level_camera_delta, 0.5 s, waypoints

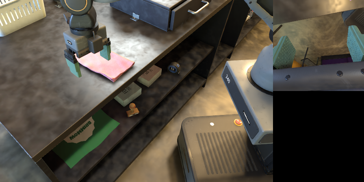R -132 407 466, -1 100 -7, 69 5 72, 94. Camera 1322, -1 75 66, 100 1 0

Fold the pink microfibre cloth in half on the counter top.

done
